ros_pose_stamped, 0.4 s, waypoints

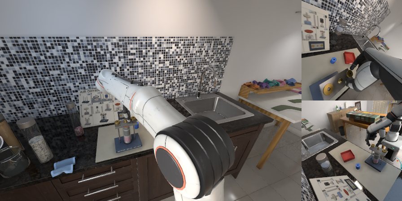R 639 98 198, 0 -1 -100, 62 -79 1, 21, tips 21 37 176, 22 96 178, 9 61 105, -14 57 94, -30 56 85. Camera 30 136 618, 86 -20 -46, -23 -97 0
pose: {position: {x: 0.6391, y: 0.0982, z: 0.1977}, orientation: {x: 0.945, y: 0.327, z: 0.001, w: 0.003}}
gripper: {position: 0.0208}
thumb: {thumb_x: 0.0212, thumb_y: 0.0368, thumb_z: 0.1763}
index: {index_x: 0.0217, index_y: 0.0964, index_z: 0.1781}
middle: {middle_x: 0.0089, middle_y: 0.0615, middle_z: 0.1050}
ring: {ring_x: -0.0139, ring_y: 0.0572, ring_z: 0.0938}
little: {little_x: -0.0300, little_y: 0.0557, little_z: 0.0848}

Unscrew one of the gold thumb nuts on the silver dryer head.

pose: {position: {x: 0.6392, y: 0.0980, z: 0.1978}, orientation: {x: 0.945, y: 0.327, z: 0.000, w: 0.003}}
gripper: {position: 0.0110}
thumb: {thumb_x: 0.0213, thumb_y: 0.0422, thumb_z: 0.1763}
index: {index_x: 0.0222, index_y: 0.0871, index_z: 0.1782}
middle: {middle_x: 0.0088, middle_y: 0.0617, middle_z: 0.1049}
ring: {ring_x: -0.0140, ring_y: 0.0572, ring_z: 0.0937}
little: {little_x: -0.0297, little_y: 0.0557, little_z: 0.0850}
